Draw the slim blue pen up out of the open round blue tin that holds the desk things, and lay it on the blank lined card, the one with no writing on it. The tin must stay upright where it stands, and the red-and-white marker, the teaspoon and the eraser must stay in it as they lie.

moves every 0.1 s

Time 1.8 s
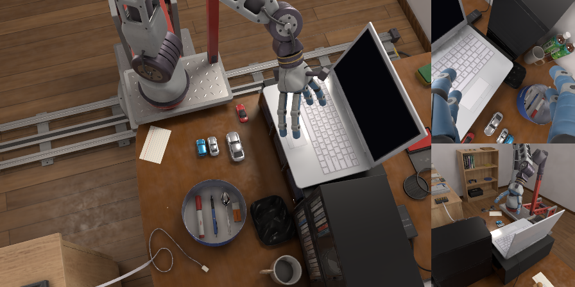C569 R557726356530577444442468425126t518426647i518574647m482574647r482426647e454642418

hold
B500498501
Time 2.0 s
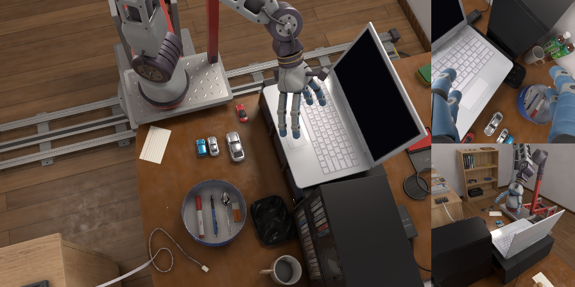C569 R557726356530577444442468425126t518426647i518574647m482574647r482426647e454642418

B500494505
B500487509
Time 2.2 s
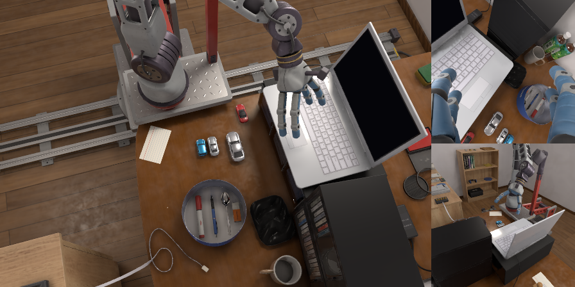C569 R557726357530577444442468425126t518426647i518574647m482574647r482426647e454642418

B500481514
B500474519
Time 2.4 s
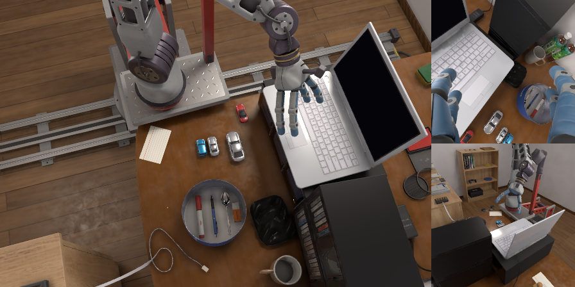C569 R555726358532577444444468424126t518426647i518574647m482574647r482426647e451642417

B499468524
B498461527
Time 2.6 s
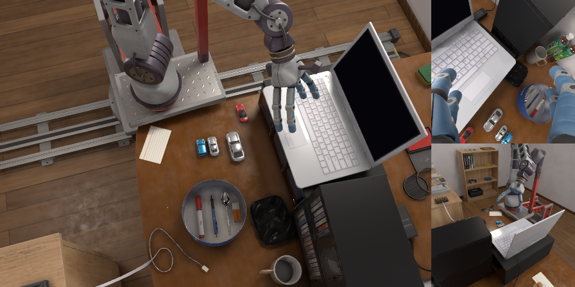C569 R553726361534577446447468422126t518426647i518574647m482574647r482426647e448642416

B497456531
B496451535
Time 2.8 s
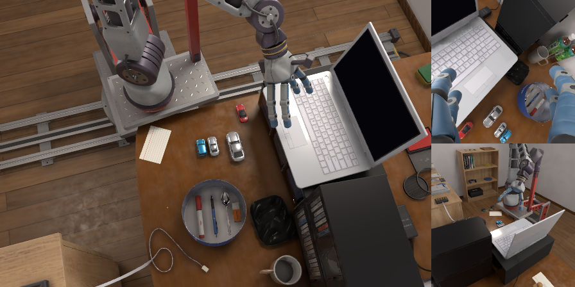C569 R550726365536577447451468419126t518426647i518574647m482574647r482426647e442642415

B495446539
B492442541
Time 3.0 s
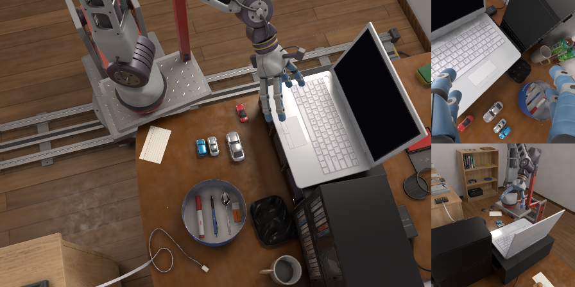C569 R546726369539577449454468417126t518426647i518574647m482574647r482426647e435642413

B489438544
B488435546
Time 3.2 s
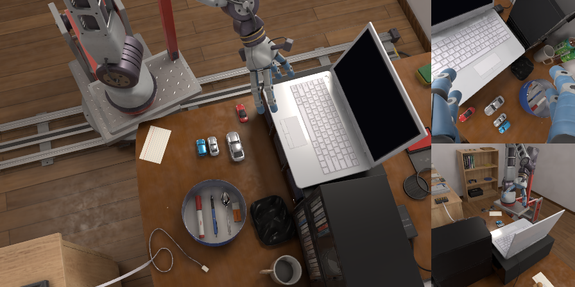C569 R539726376543577452461468414126t518426647i518574647m482574647r482426647e427642412

B485432548
B481431549
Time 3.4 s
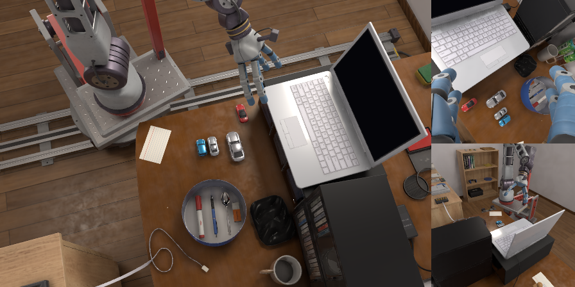C569 R531726383546577456468468411126t518426647i518574647m482574647r482426647e417642410

B478430550
B476430550
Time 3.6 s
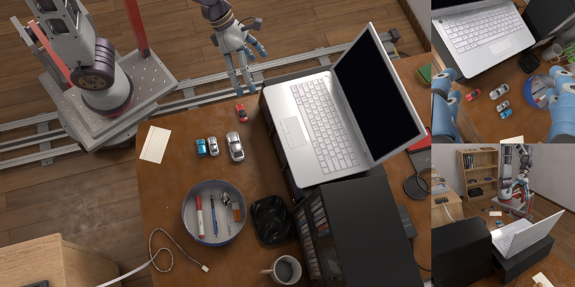C569 R523726391549577459474468409126t518426647i518574647m482574647r482426647e407642409

B474431550
B471434550
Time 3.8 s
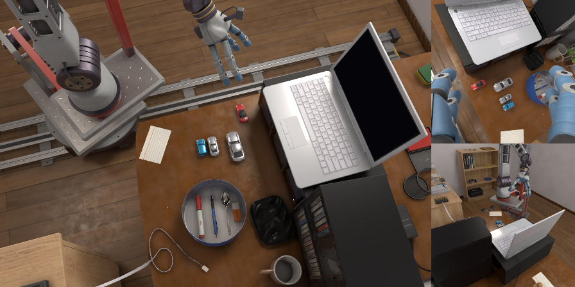C569 R513726399552577463481468407126t518426647i518574647m482574647r482426647e396642408

B469437549
B468439548
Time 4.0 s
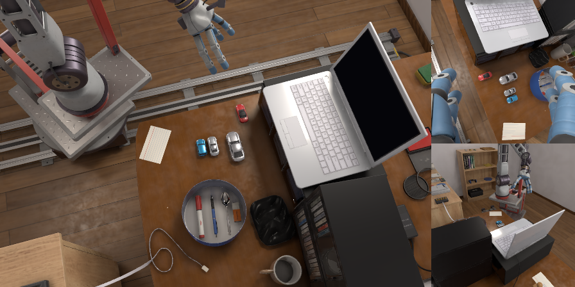C569 R503726408555577467488468406126t518426647i518574647m482574647r482426647e386642408

B467443545
B467447543
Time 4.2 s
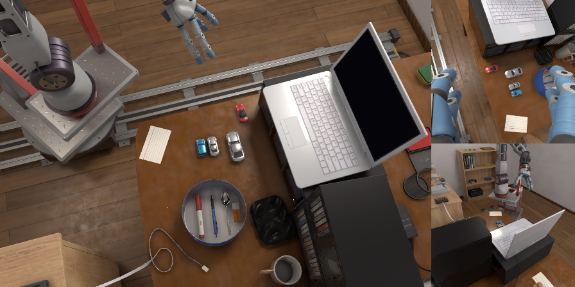C569 R493726416557577471494468405126t518426647i518574647m482574647r482426647e376642408

B468452541
B469457538
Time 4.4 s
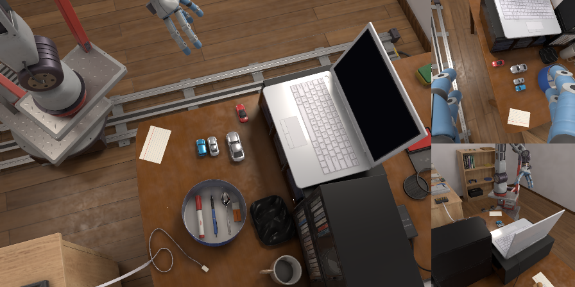C569 R483726423559577474500468405126t518426647i518574647m482574647r482426647e366642408

B471462534
B474467530
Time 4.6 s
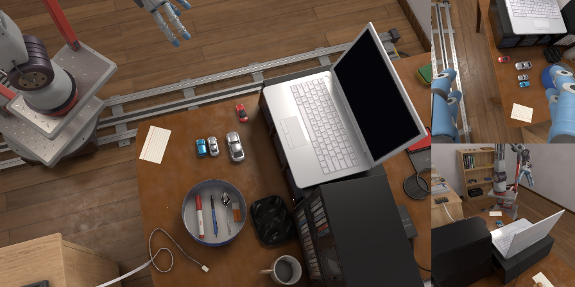C569 R475726429560577477505468405126t518426647i518574647m482574647r482426647e359642409

B477473526
B480478522
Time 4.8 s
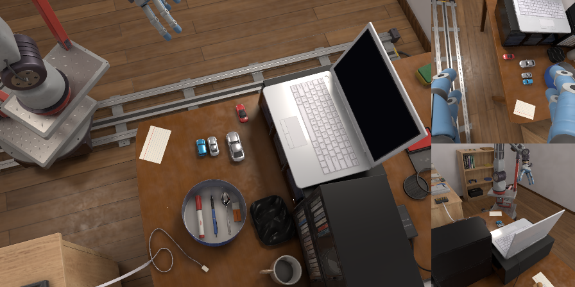C569 R470726433560577479508468406126t518426647i518574647m482574647r482426647e353642409

B483482518
B487487513
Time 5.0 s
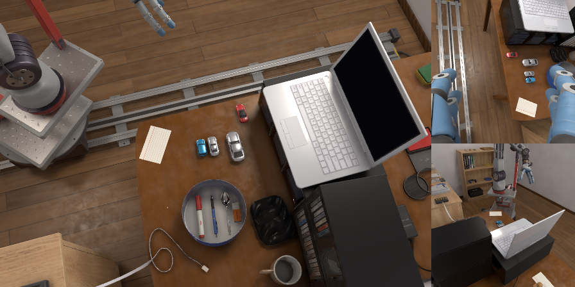C569 R465726437561577480510468406126t518426647i518574647m482574647r482426647e349642409

B492492508
B497496504
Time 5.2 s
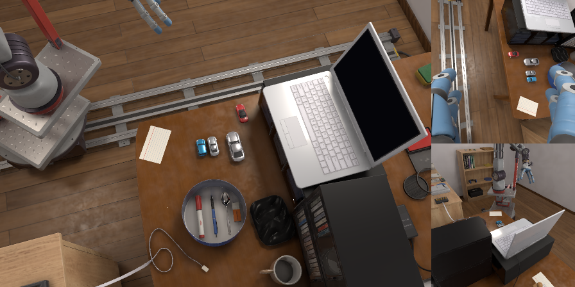C569 R463726439561577481512468406126t518426647i518574647m482574647r482426647e347642410

hold
hold
hold
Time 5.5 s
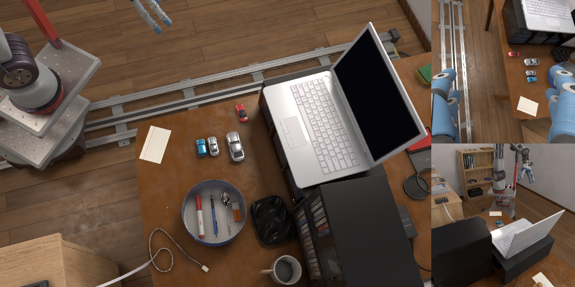C569 R463726439561577482512468406126t518426647i518574647m482574647r482426647e347642410

hold
hold
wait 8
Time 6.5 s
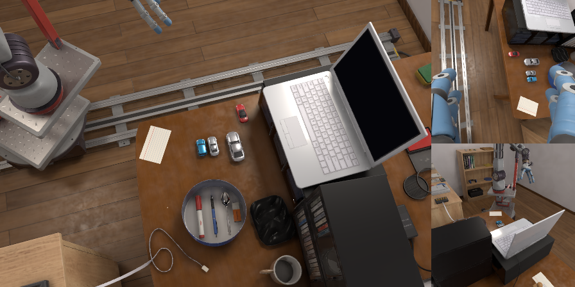C569 R463726439561577482512468406126t518426647i518574647m482574647r482426647e346642410

R503500487500501500500t500501500i500499500m500499500r500501500
R507500473500502500500t500505500i500495500m500495500r500505500
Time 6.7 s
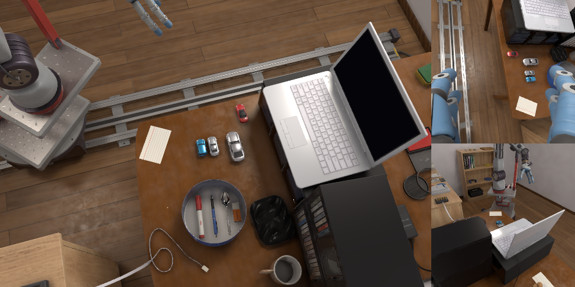C569 R464726435561577481511468406126t518427647i518573647m482573647r482427647e346642409

R511501461501506500500t500508500i500492500m500492500r500508500
R512501455502510501500t500510500i500490500m500490500r500510500
